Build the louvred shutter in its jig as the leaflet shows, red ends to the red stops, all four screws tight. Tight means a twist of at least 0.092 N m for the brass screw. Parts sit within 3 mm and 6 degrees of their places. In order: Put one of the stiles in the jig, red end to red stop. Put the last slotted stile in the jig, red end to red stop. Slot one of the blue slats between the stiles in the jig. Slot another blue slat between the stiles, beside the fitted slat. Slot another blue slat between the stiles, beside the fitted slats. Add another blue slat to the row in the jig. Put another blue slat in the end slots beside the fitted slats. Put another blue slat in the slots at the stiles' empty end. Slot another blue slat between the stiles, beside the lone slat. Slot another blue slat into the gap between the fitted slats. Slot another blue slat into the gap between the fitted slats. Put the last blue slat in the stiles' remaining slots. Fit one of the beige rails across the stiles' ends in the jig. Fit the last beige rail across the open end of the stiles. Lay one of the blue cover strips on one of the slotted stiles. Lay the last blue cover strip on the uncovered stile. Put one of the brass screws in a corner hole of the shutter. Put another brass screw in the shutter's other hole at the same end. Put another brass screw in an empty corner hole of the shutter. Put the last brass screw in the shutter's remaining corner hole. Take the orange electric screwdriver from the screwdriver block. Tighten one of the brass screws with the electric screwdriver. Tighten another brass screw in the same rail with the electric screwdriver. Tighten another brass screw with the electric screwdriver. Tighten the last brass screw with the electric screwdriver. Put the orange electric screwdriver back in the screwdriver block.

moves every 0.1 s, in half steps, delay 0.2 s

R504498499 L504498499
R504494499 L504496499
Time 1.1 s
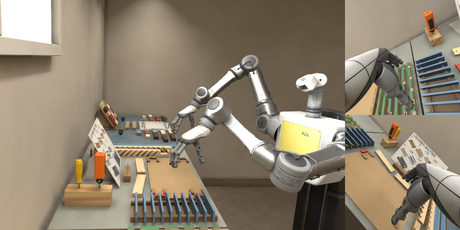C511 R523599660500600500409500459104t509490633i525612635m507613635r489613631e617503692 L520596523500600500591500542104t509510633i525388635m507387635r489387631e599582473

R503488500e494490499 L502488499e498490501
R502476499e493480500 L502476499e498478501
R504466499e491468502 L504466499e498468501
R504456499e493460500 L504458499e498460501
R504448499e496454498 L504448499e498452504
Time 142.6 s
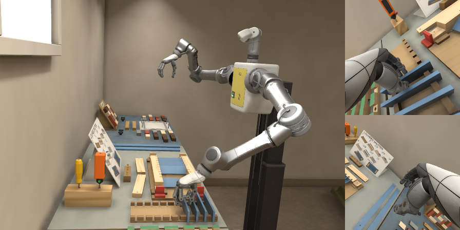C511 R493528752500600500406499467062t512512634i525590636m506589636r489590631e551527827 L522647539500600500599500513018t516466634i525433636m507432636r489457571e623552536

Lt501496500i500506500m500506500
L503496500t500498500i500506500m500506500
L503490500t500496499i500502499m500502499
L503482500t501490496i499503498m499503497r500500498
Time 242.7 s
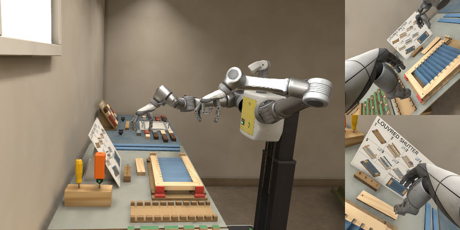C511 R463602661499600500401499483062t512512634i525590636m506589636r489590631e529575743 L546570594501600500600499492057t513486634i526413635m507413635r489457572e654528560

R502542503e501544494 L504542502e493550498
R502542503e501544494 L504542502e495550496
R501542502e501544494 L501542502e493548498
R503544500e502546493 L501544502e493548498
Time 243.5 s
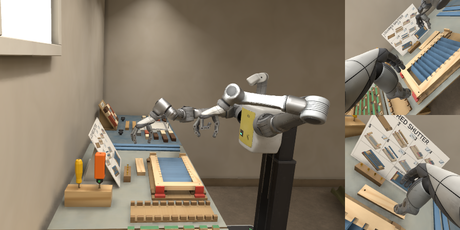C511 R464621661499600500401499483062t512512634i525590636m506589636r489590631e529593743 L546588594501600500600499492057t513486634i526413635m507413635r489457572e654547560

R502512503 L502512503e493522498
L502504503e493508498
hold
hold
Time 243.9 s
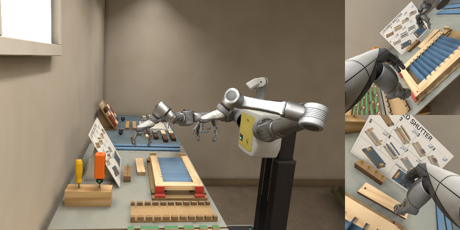C511 R463624662499600500401499483062t512512634i525590636m506589636r489590631e529597743 L546591594501600500600499492057t513486634i526413635m507413635r489457572e653551560

hold
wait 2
Rt499497501i500505501m500503500r500497500
Rt498490501i500513501m500509500r499478492
Rt497483500i500515500m500517500r499460473
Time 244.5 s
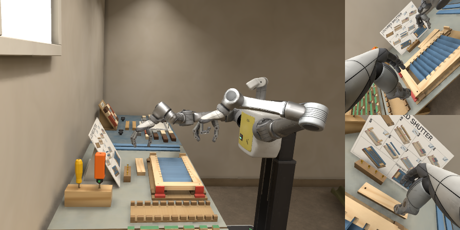C511 R463624662499600500401499483062t512512634i525590636m506589636r489590631e529597743 L546591594501600500600499492057t513486634i526413635m507413635r489457572e653551560

Rt497483498i500513499m500519500r500462453
Ri501510498r501479456
Rr501494475
hold
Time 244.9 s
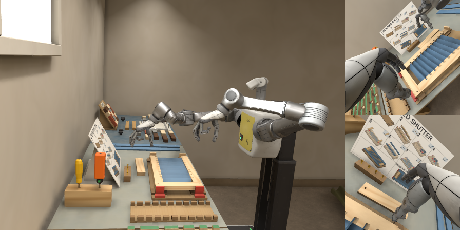C511 R463624662499600500401499483100t509493634i525609636m506609636r488545591e529597743 L546591594501600500600499492057t513486634i526413635m507413635r489457572e653551560

Rt500499500r501500494
R501500502t501505501i500501500m500498500
R501508502t501509501i500497500m500495500
R501518502t502511501i500493500m500492500
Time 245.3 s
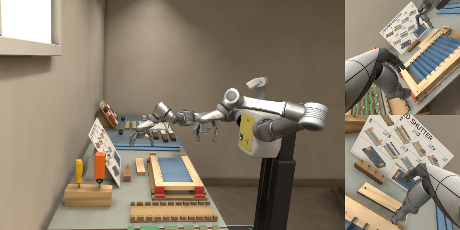C511 R463624662499600500401499483104t509490633i526610636m506612636r489543573e529597743 L546591594501600500600499492057t513486634i526413635m507413635r489457572e653551560

R500532503t502510500i500491500m500490500
R497544502t502509500i500491500m500490500
R495554504t502509500i500490500m500489500
R495560504t502510500i500490500m500489500
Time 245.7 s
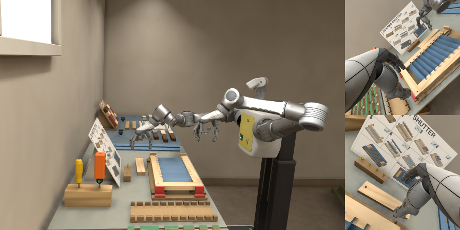C511 R463629661499600500401499483081t511504634i526601636m506602636r490543572e529600743 L546591594501600500600499492057t513486634i526413635m507413635r489457572e653551560

R498556504t501508500i500491500m500489500
R501548504t500502500i500497500m500495500
R502536503t500502500i500497500m500496500
R502526503t500503499i500498499m500497499
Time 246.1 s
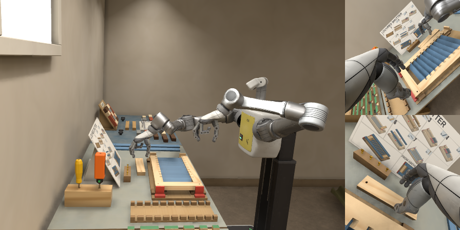C511 R462641662499600500401500483057t513515634i526589636m506587636r490543572e531606743 L546591594501600500600499492057t513486634i526413635m507413635r489457572e653551560

R503514500t500499500i500500499m500499500
R504508502t500501500i500498500
hold
R502500503t500501500
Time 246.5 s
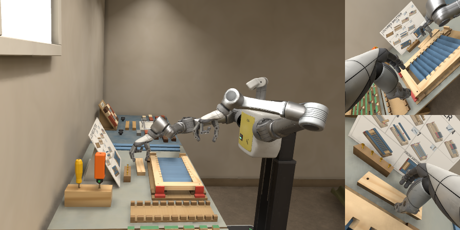C511 R462646661499600500401499483055t513516634i526587635m506585636r490543572e531610743 L546591594501600500600499492057t513486634i526413635m507413635r489457572e653551560

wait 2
R502500503
R502504503499502498500
R504510502e500500497
R503516500
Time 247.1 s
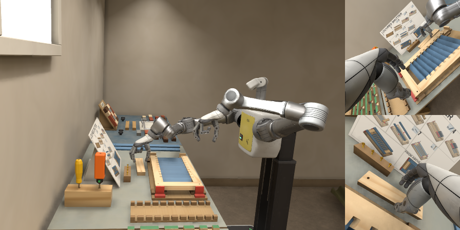C511 R462647662499600500401499483053t513517634i525585636m506586636r490543572e532610744 L546591594501600500600499492057t513486634i526413635m507413635r489457572e653551560

R503520500
R503522500
R502520503
R502518503
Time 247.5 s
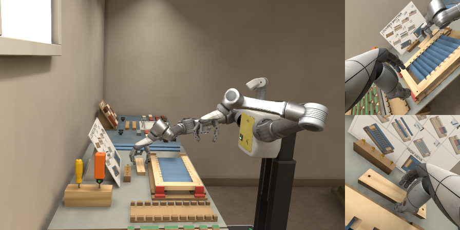C511 R462651661500600500401500484053t513517634i525585636m506586636r490543572e532612743 L546591594501600500600499492057t513486634i526413635m507413635r489457572e653552560

R502514503
R501508502
R500502503
hold
